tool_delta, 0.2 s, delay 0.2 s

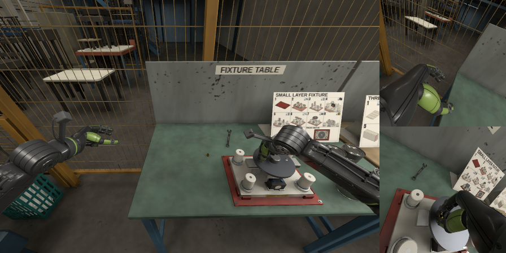R 300 442 380, 1 100 1, 39 -1 92, 3, tips 16 38 124, 24 55 126, 6 56 125, -10 41 57, -21 41 52. L -304 351 408, 61 57 55, 67 -1 -74, 63, tips 15 -8 124, 24 -86 126, 6 -86 125, -10 -40 66, -21 -39 59. Base. Camera 583, 0 60 80, 100 0 0

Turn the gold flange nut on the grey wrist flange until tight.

R500501500501500531497t501507498i499495498m500497498r499501499l500501499 L500501500500500500501t500500500i500500500m500501500r500500500l500500500 B500500501
